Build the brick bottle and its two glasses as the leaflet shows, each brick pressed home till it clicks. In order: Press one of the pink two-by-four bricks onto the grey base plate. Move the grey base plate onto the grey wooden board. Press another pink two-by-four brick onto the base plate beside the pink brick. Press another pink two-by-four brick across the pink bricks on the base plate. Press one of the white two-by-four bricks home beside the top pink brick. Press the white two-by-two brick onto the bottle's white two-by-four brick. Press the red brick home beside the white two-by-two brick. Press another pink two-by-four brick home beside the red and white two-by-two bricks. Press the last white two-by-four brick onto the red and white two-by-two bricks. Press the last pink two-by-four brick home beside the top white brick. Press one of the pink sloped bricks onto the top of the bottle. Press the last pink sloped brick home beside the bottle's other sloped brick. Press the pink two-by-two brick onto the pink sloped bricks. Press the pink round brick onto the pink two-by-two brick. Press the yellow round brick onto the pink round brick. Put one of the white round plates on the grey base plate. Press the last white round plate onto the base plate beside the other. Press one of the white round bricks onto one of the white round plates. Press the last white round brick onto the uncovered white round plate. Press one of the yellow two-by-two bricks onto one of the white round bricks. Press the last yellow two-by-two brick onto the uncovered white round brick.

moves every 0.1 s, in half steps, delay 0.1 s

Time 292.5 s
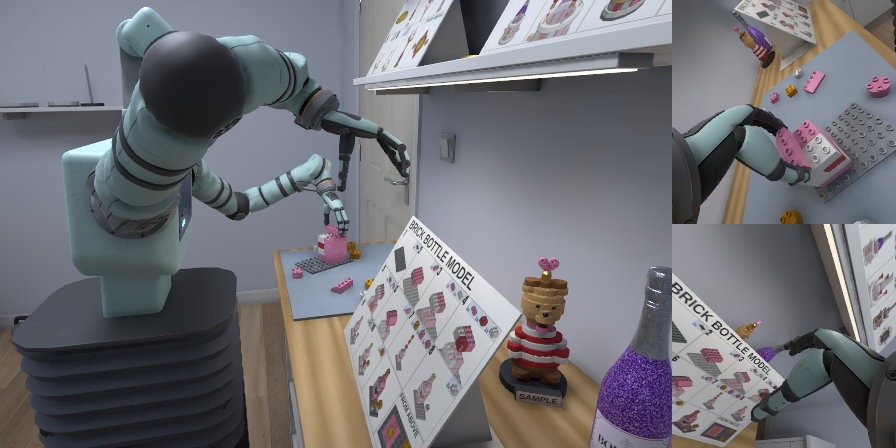C517 R510532414521595476597476492081t513490603i518589604m503589605e464499353 L495599565500600499439501579058t512496605i517425606m504425605e416583578

L499502498
L500500500
L498500501
Lt501479499i500512500
hold
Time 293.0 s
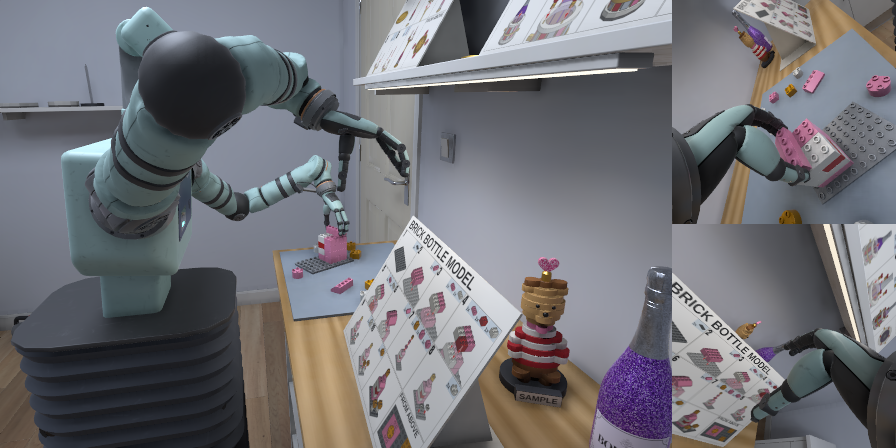C517 R510532414521595476597476492081t513490603i518589604m503589605e464499353 L495600565500600499439501579058t512496605i517425606m504425605e416583578

hold
L497500499503500501500
Lt501477498i500514499m500509499
L498500501500500500500
hold
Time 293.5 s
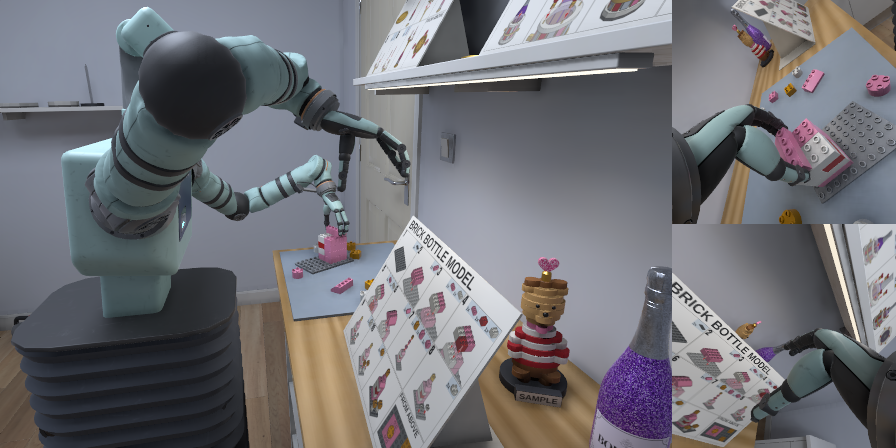C517 R510532414521595476597476492081t513490603i518589604m503589605e464499353 L495600565500600500439500579058t513496605i518426606m504425605e417583578

hold
L498498501t501487500i500507500m500505500
L498496501t500499500i500501500m500501500
L497488499t500501500i500499500m500499500
L497480499t500501500i500499500m500498500
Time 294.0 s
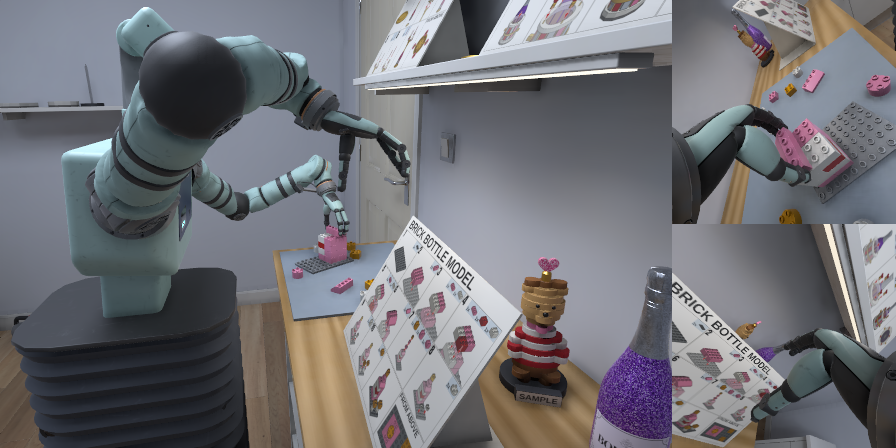C517 R511532414521595476597476493081t513490603i518589604m503589605e464499353 L495599565500600499439500579061t513498605i518425605m504424605e417583579

L497478497t500501500i500498500m500498500
L499478496502500499500t500502500i500497500m500497500
L499480498t500505500i500494500m500494500
L498482501t500504500
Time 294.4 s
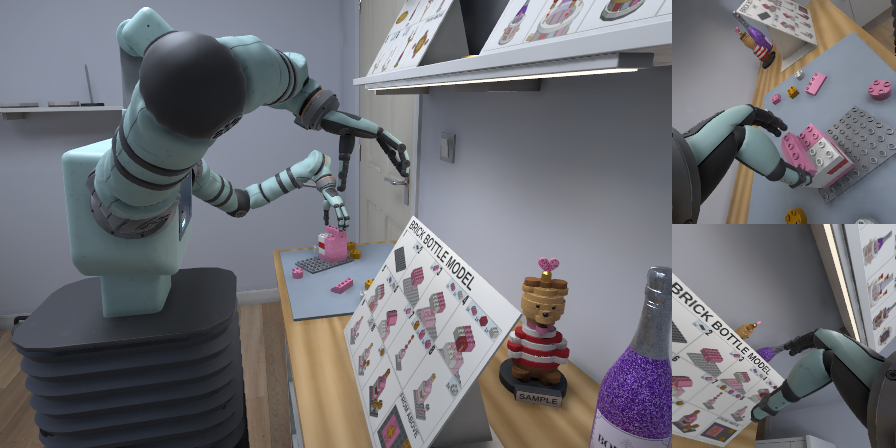C517 R510532414521595476597476492081t513490603i518589604m503589605e464499353 L495595565500600500439500579068t513501605i518421606m504421605e417580580

hold
Lt500501500
hold
hold
L499496498500492500500t500495500i499505500m500506500
